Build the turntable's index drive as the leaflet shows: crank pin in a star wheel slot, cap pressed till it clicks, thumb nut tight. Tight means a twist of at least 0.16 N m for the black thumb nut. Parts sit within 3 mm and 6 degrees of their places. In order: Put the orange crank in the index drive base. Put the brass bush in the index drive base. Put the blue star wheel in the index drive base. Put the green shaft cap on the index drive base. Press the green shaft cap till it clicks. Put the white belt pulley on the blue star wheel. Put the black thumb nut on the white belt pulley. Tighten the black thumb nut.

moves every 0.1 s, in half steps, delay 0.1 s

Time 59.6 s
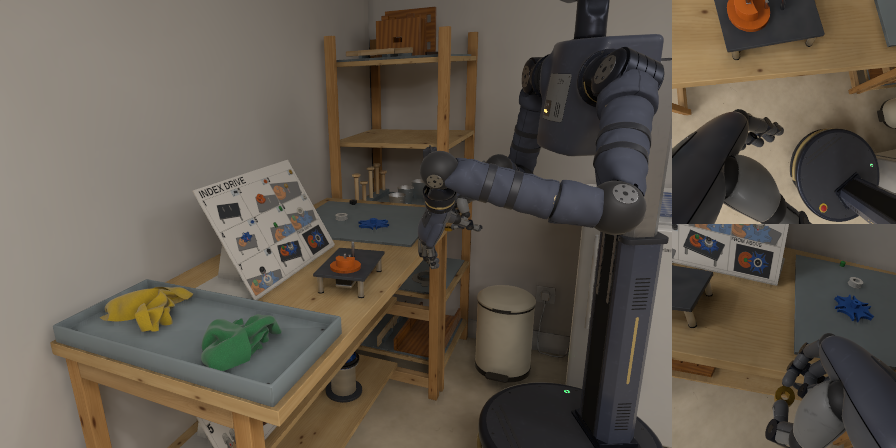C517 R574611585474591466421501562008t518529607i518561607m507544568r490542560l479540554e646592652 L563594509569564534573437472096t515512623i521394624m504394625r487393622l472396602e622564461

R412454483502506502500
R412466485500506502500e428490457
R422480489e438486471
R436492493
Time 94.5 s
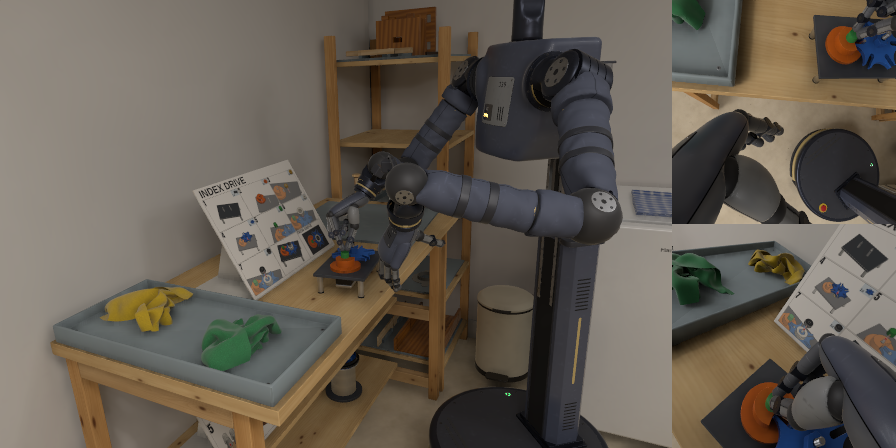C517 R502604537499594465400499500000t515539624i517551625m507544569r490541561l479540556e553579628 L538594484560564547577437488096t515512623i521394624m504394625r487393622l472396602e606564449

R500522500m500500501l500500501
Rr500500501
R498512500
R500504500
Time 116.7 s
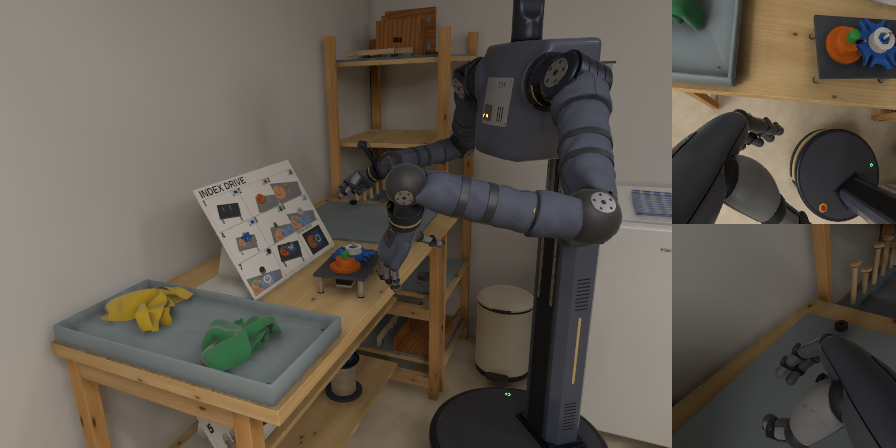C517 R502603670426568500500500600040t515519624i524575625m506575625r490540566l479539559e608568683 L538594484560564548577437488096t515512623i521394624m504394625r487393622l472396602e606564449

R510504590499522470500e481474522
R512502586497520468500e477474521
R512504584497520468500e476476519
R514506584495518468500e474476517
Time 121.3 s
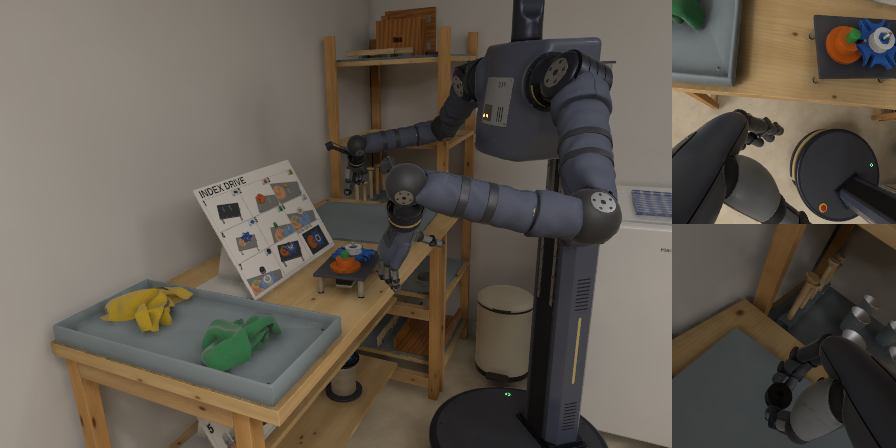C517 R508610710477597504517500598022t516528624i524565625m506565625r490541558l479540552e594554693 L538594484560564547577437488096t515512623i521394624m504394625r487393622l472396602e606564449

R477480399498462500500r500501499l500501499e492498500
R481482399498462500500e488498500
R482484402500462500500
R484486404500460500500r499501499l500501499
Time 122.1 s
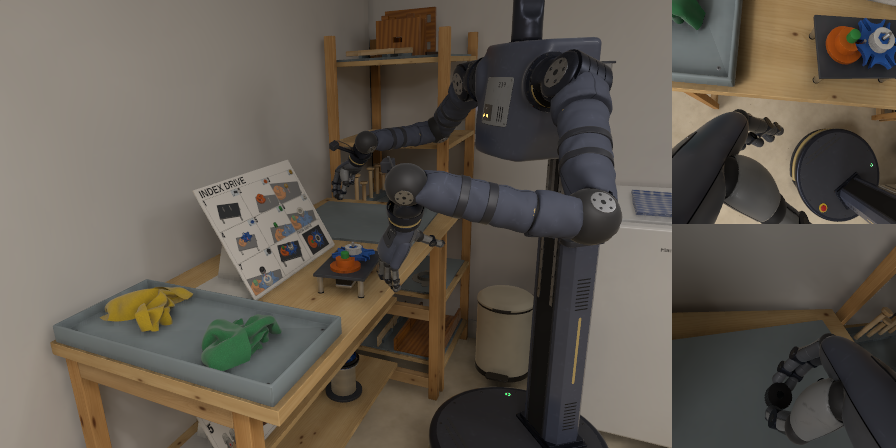C517 R500603666479597491460500592022t516528624i524565625m507565625r490542556l478542551e589555691 L538594484560564547577437488096t515512623i521394624m504394625r487393622l472396602e606564449

R492490408500462500500e478514485
R492490408498462500500e478516485
R494490408498462500500
R496492408498462500500
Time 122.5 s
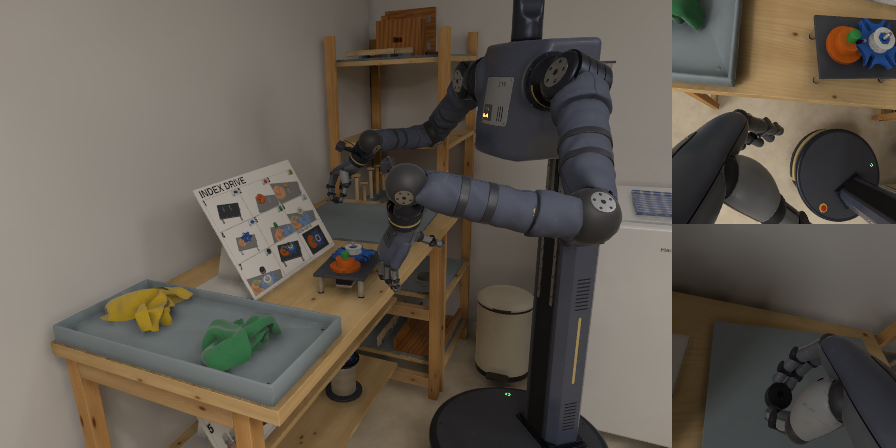C517 R498601645483597486435500576022t516528624i524565625m507565625r490542556l478542550e584558688 L538594484560564547577437488096t515512623i521394624m504394625r487393622l472396602e606564449

R496492410500462500500
R498492408500460500500
R500492408498462500500
R500492406498462500500e469518471
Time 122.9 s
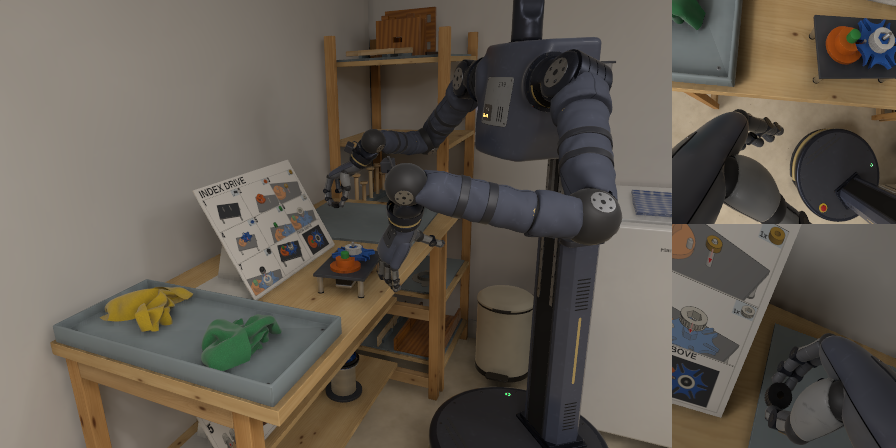C517 R498599625488598482416500554022t516528624i524565625m507565625r490542556l478542550e578563682 L538594484560564547577437488096t515512623i521394624m504394625r487393622l472396602e606564449

R502492404500462502500e465516469
R504492404500462502500
R504492404498462500500
R506494402498462498500
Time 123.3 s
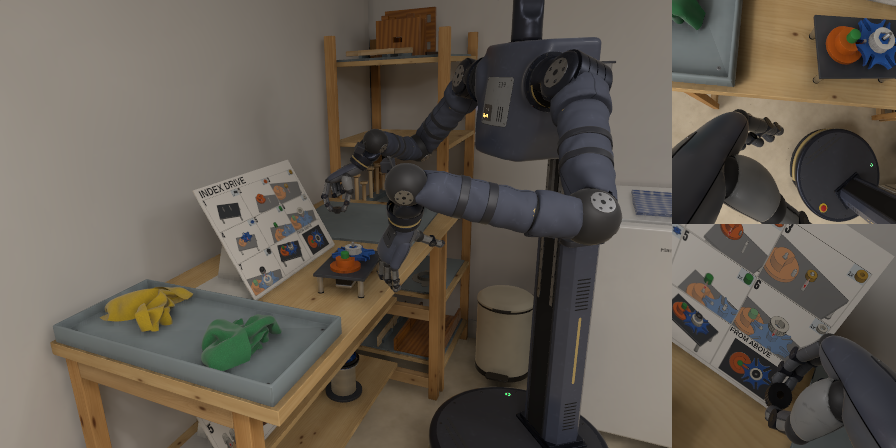C517 R499598603493598479404499527022t516528624i524565625m507565625r490542556l478542550e570568675 L538594484560564547577437488096t515512623i521394624m504394625r487393622l472396602e606564449

R509494398498462500500
R511494396500462500500
R515496394500462500500
R517498396498464500500e463510443
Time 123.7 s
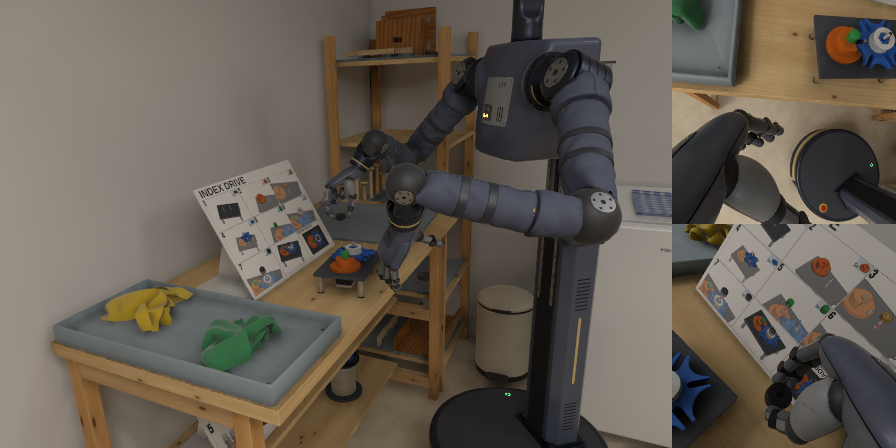C517 R501597581500598478400500498022t516528624i524565625m507565625r490542556l478542550e562572663 L538594484560564547577437488096t515512623i521394624m504394625r487393622l472396602e606564449

R516500406498468500500e467506447
R516500422500474500500
R516502436500480500500
R513504448498484500500
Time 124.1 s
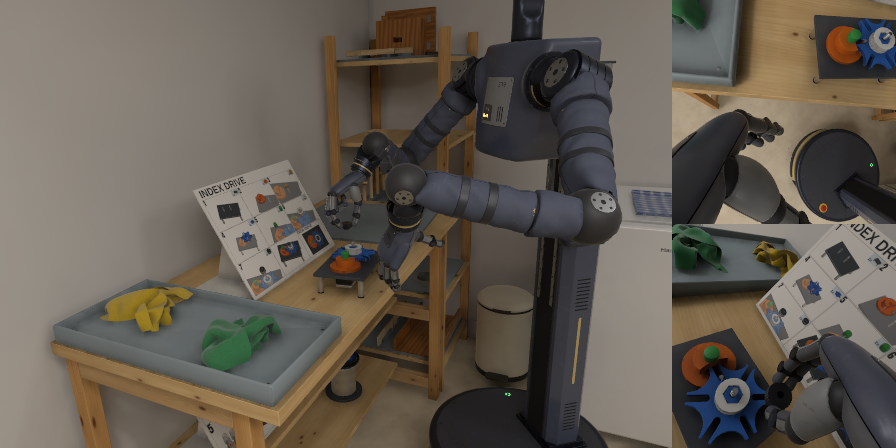C517 R505597561506598479403500476022t516528624i524565625m507565625r490542556l478542550e555574651 L538594484560564547577437488096t515512623i521394624m504394625r487393622l472396602e606564449

R511506460498488500500
R509506470500490500500
R509510478500492502500
R506508488
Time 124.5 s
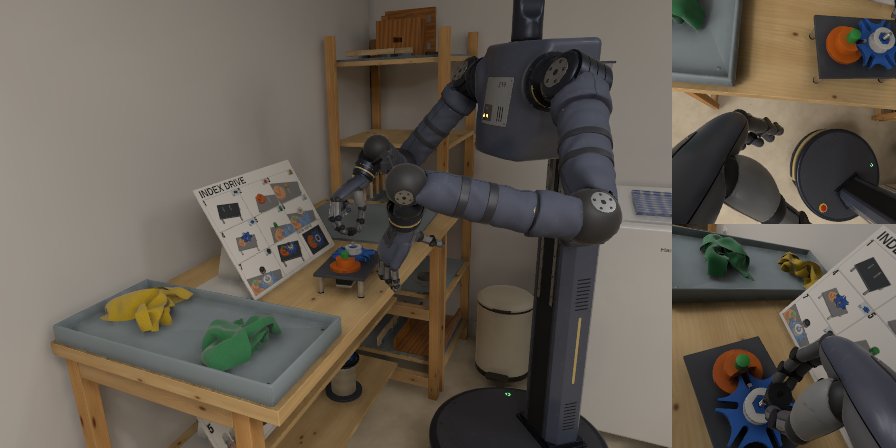C517 R507598553507598479406500467022t516528624i524565625m507565625r490542556l478542550e553575645 L538594484560564547577437488096t515512623i521394624m504394625r487393622l472396602e606564449

R502504496498498500500
hold
hold
hold
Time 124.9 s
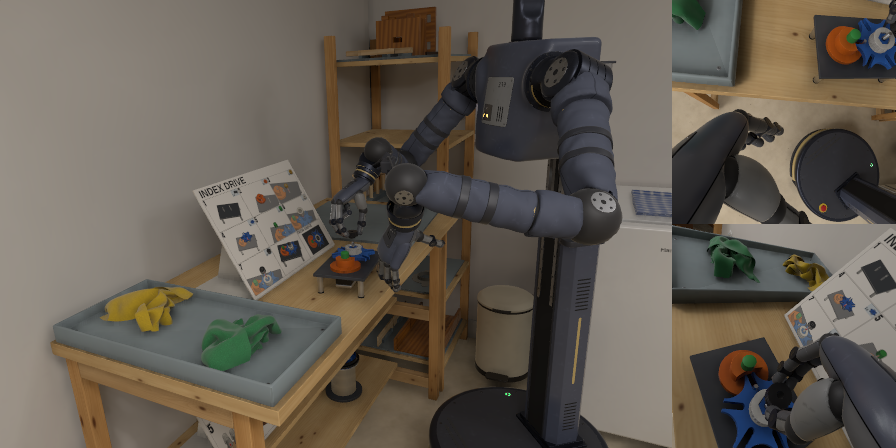C517 R508599552507597479406500466022t516528624i524565625m507565625r490542556l478542550e553576644 L538594484560564547577437488096t515512623i521394624m504394625r487393622l472396602e606564449

R502506498506500500500
R504514498510500500500
R502514498
R500514500
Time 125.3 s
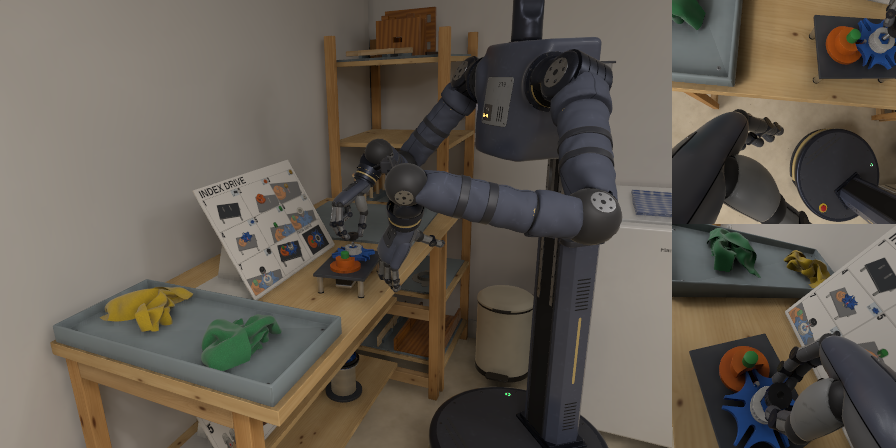C517 R508601552507598483406501466022t516528624i524565625m507565625r490542556l478542550e553576643 L538594484560564547577437488096t515512623i521394624m504394625r487393622l472396602e606564449

R500514502
R500512502
hold
hold
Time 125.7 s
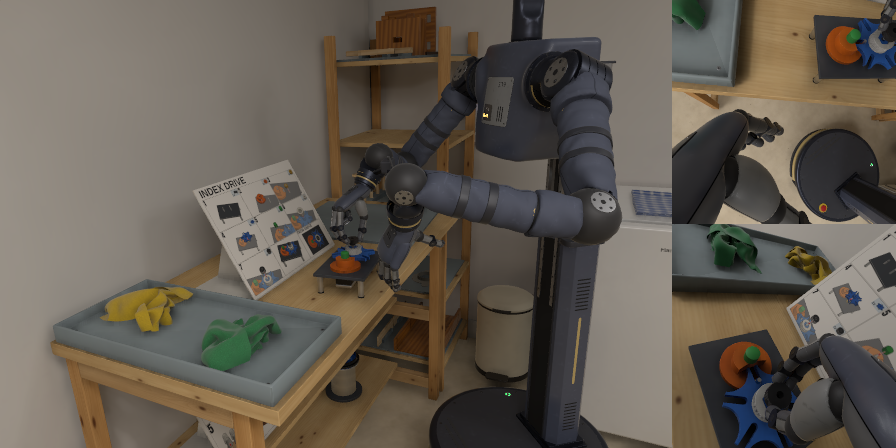C517 R508604552507598483406501466022t516527624i524565625m507565625r490542556l478542550e554577643 L538594484560564547577437488096t515512623i521394624m504394625r487393622l472396602e606564449

hold
Re484486508
Re464464519
R500500500e451448523
Re451444521
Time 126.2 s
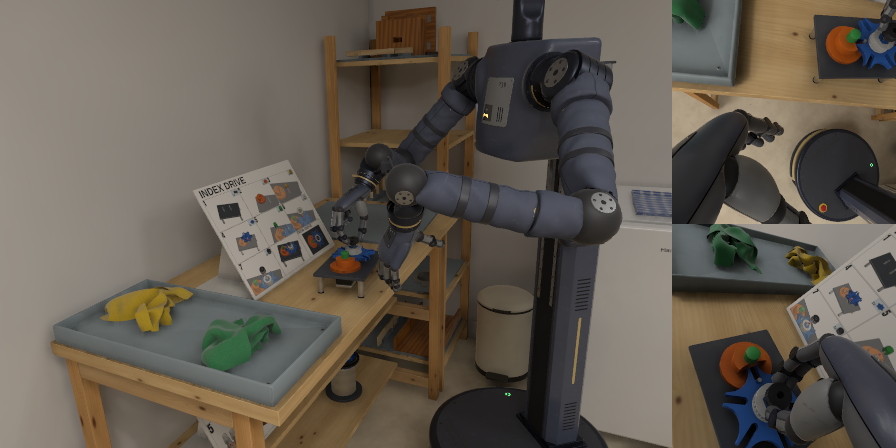C517 R508604552507598483406501466022t516527624i524565625m507565625r490542556l478542550e550573645 L538594484560564547577437488096t515512623i521394624m504394625r487393622l472396602e606564449

Re454442517
Re454440513
Re458440509
Re460440503
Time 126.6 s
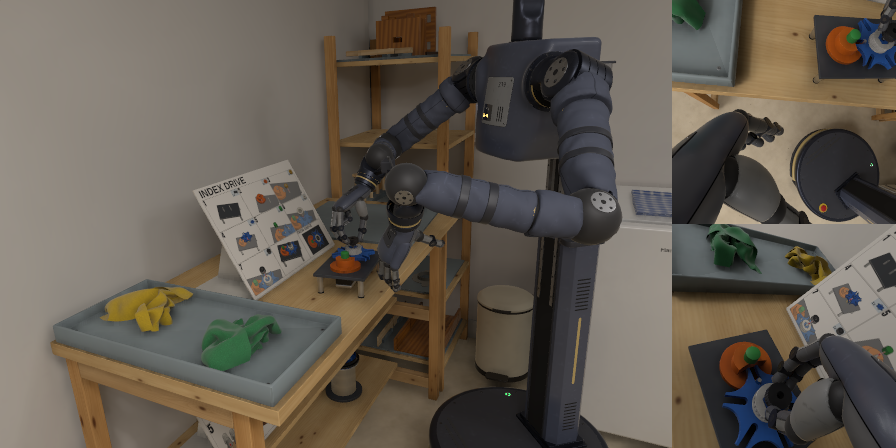C517 R508604551507598483406501466022t516527624i524565625m507565625r490542556l478542550e540560649 L538594484560564547577437488096t515512623i521394624m504394625r487393622l472396602e606564449

Re462438499
Re464438495
R500500502498506500500e478458495
R502500502494516500500e496492500
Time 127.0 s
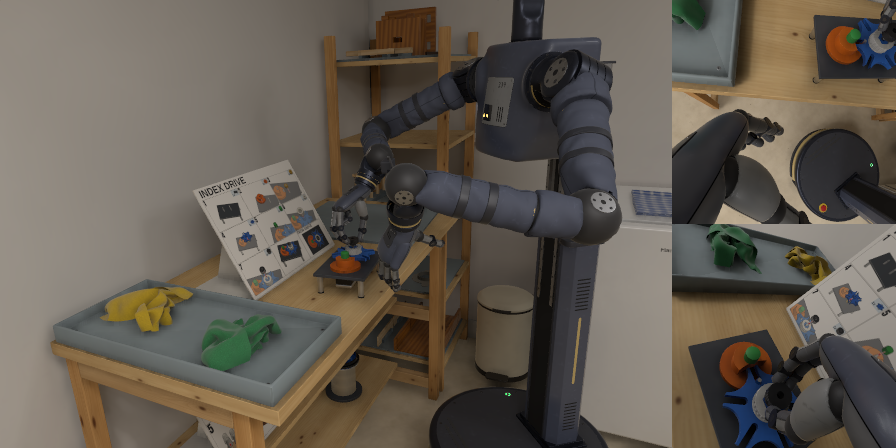C517 R508604551507598483406501466022t516527624i524565625m507565625r490542556l478542550e531547649 L538594484560564547577437488096t515512623i521394624m504394625r487393622l472396602e606564449

R502500502492520498500
R502500502496516500500
R502500500500534500500
R504502500500564500500e501536446
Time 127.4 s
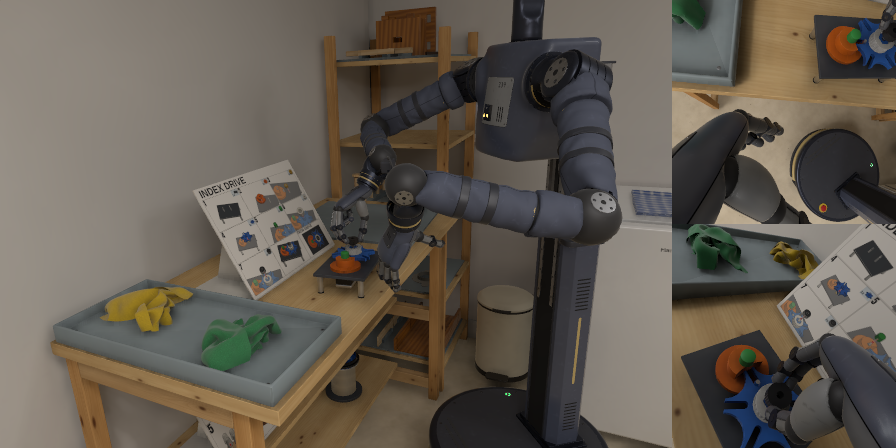C517 R508604552505597478403500477022t516527624i524565625m507565625r490542556l478542550e531547649 L538594484560564547577437488096t515512623i521394624m504394625r487393622l472396602e606564449

R504502498500582500500
R504500498500586500500e500536412
R504500496502586500500
R502500496502588500500e512534404
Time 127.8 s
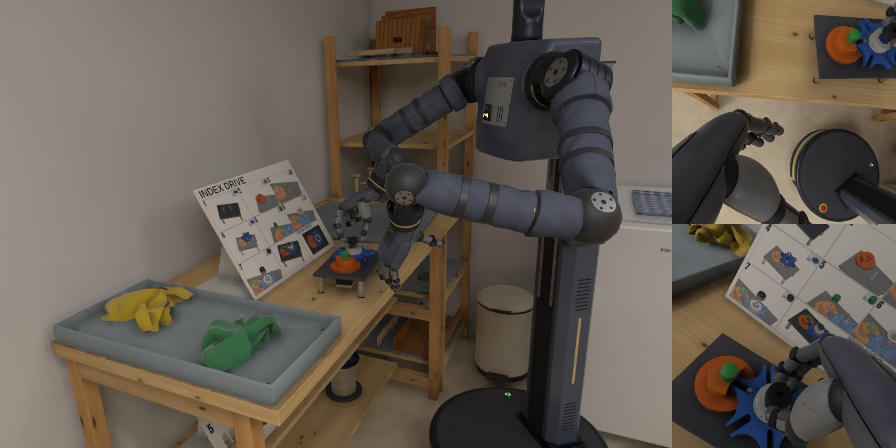C517 R508604552493597478405500532022t515527624i524565625m507565625r490542556l478542550e532555635 L538594484560564547577437488096t515512623i521394624m504394625r487393622l472396602e606564449

R504502494500586498500e490488408
R502502494500582498500e460426411
R500500496502564500500e462418429
R500500498502534500500
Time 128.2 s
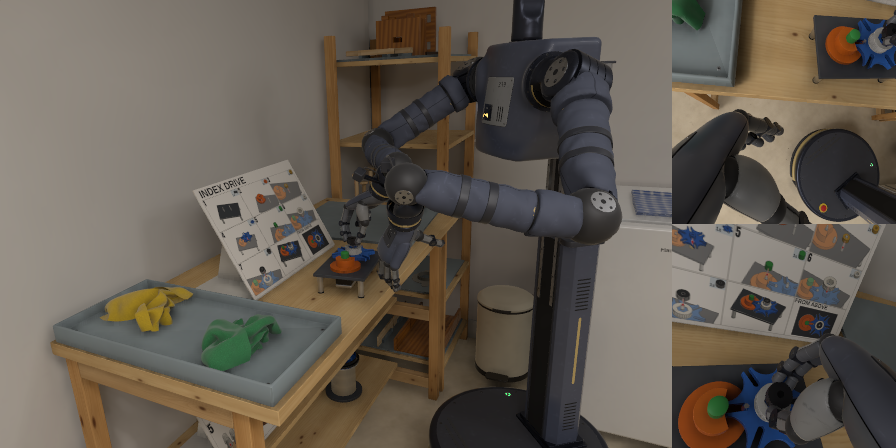C517 R508604551482597487444501583022t515528624i524565625m507566625r490542556l478542550e529552615 L538594484560564547577437488096t515512623i521394624m504394625r487393622l472396602e605564449

hold
Rt503514496i499493498m499491496r500501500
hold
Re494488498
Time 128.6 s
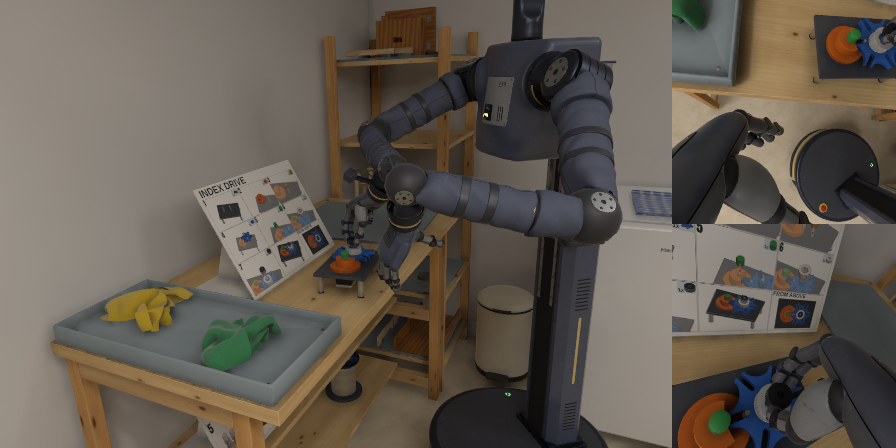C517 R508604551480597490457500590022t515528624i524565625m506565625r490543556l478542550e527547611 L538594484560564547577437488096t515512623i521394624m504394625r487393622l472396602e606564449

Re488474496
Rm500493498e488470494
R498500500500498500500t501508498i499496499m500496499e490472494
R498500502500496500500t500501500i500499500m500499500e494484500
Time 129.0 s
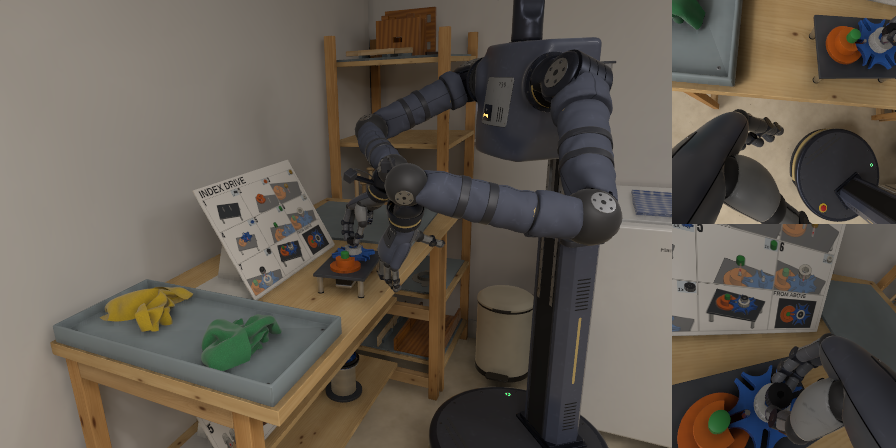C517 R508604551480597490456500590022t516528624i524565625m506565625r490543556l478542550e525543610 L538594484560564547577437488096t515512623i521394624m504394625r487393622l472396602e606564449

R498498502500490500500t500499500i500501500m500501500e496492508
R498500502500484500500t500498500i500503500m500503500e494488512
R498500502500464500500t500497500i500504500m500504500
R496500504500428500500t500497500i500504500m500504500e486476560
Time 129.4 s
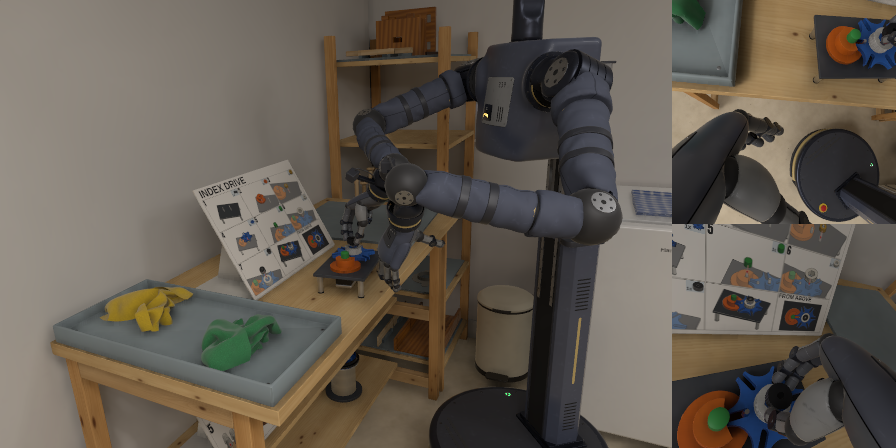C517 R508604551480597489450500586026t516525624i524566625m506567625r490543556l478542550e524540611 L538594484560564547577437488096t515512623i521394624m504394625r487393622l472396602e606564449

R498500504500402500500
R498498504500394500500i500502500m500502500r500498503l500498504e488450592
R496498504500392500500t500499500r500499503l500499503
R496500502500392498500r500498507l501498506e500440594
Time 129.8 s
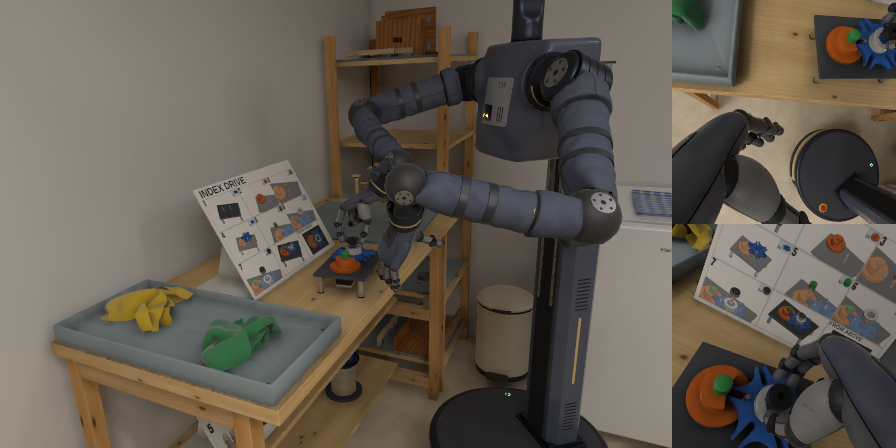C517 R508604551491598480407499538033t516523624i524570625m506571625r490543557l478541551e521532626 L538594484560564548577437488096t515512623i521394624m504394625r487393622l472396602e606564449

R498500500498392498500i500501500m500501500l501499503
R496498498498392500500r500500504e506438562
R496498498498396500500r500500502l500500502
R496498498498406498500r500500502e493406476
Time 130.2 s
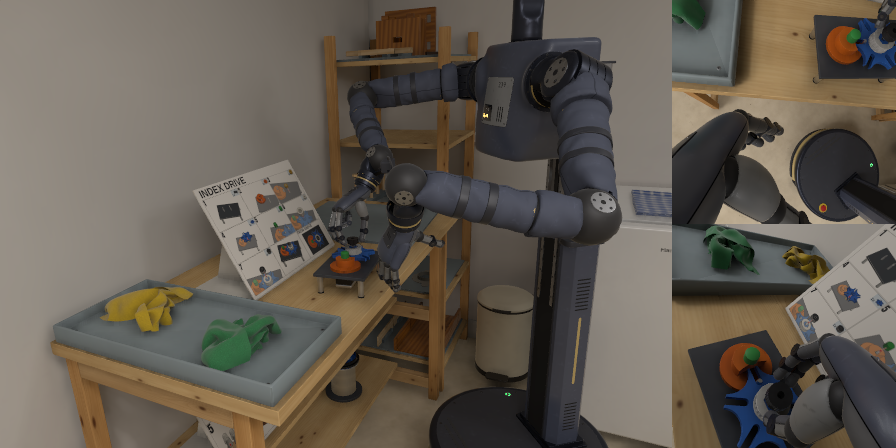C517 R508604551509598480409500458034t516522624i524572625m506572625r490541563l478539556e521519643 L538594484560564547577437488096t515512623i521394624m504394625r487393622l472396602e606564449

R496498496498416500500
R494496496498438500500r500500502l501500502
R494496496498462500500
R496496498500472500500e501476458
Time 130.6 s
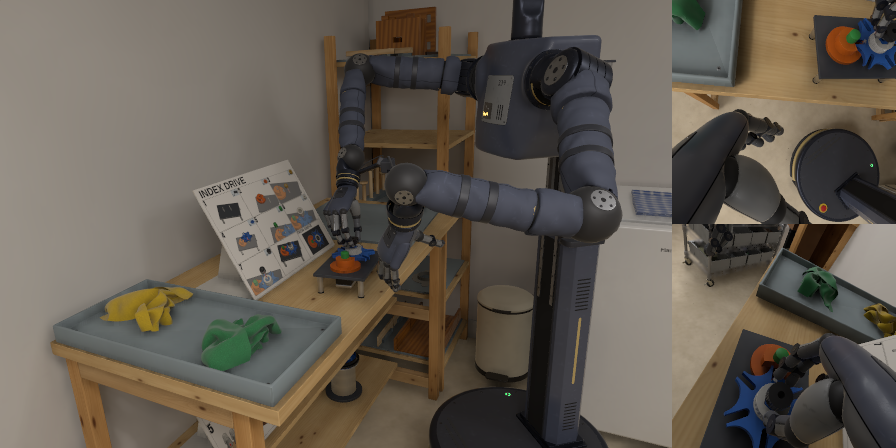C517 R508604551519597489450500413035t516522624i524572625m506572625r490541565l478539558e520500632 L538594484560564547577437488096t515512623i521394624m504394625r487393622l472396602e606563449

R498498502500474500500
R500500504502472500500t499500500e500500492
R498500502502474500500
R500502500500474500500
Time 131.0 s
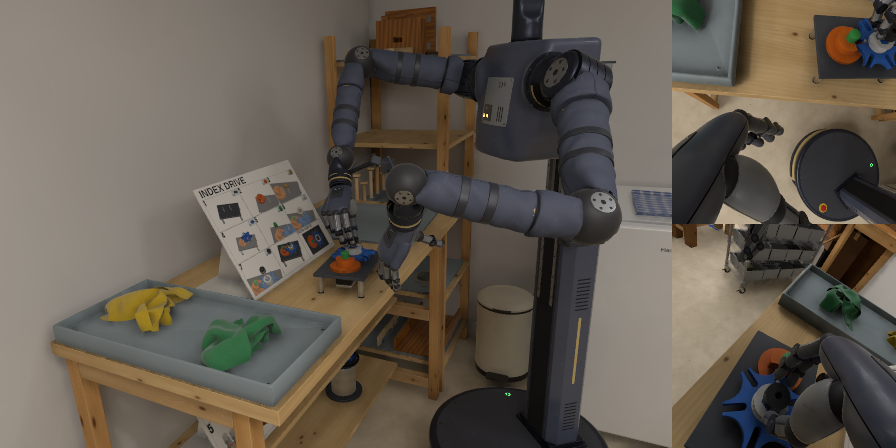C517 R507604551521597493469500405035t515522624i524572625m506572625r490541566l479539560e520497627 L538594484560564547577437488096t515512623i521394624m504394625r487393622l472396602e606564449

R500500498500474500500
R502498494500452500500e496522486
R502498494500420500500e492552482
R500500496500400500500e493578474
